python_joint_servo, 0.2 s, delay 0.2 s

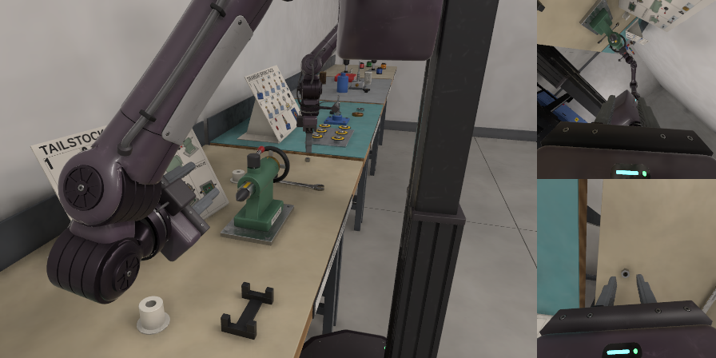R joints 3 85 -55 105 -40 -17 90, 256 -421 54, 0 0 -100, -18 98 0, 35. L joints 82 75 -147 62 -20 113 -37, 288 446 270, -9 -100 0, 71 -6 71, 40. Torso joints 931. Base. Camera 61 931 494, 23 -90 -38, -97 -25 0
right.servo_j([0.054, 1.475, -0.955, 1.839, -0.705, -0.299, 1.567])
right.gripper.move(0.035)
left.servo_j([1.435, 1.315, -2.558, 1.086, -0.347, 1.973, -0.651])
left.gripper.move(0.040)
torso.move(0.931)
base.move(0.000, 0.000, 0.000)

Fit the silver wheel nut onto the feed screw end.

right.servo_j([0.057, 1.466, -0.954, 1.830, -0.708, -0.300, 1.554])
left.servo_j([1.436, 1.315, -2.559, 1.086, -0.346, 1.973, -0.650])
